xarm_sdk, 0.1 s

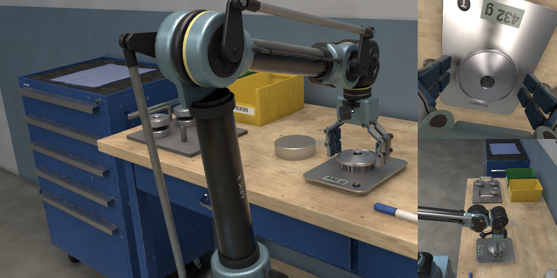R 714 42 38, 0 0 -100, 0 100 0, 120. Camera -406 -653 570, 64 69 -33, 71 -70 -9
arm.set_servo_cartesian([713.8, 41.9, 38.4, -179.8, -0.2, -180.0])
arm.set_gripper_position(847)

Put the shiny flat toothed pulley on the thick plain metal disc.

arm.set_servo_cartesian([713.9, 41.9, 58.1, -179.7, 0.0, -180.0])
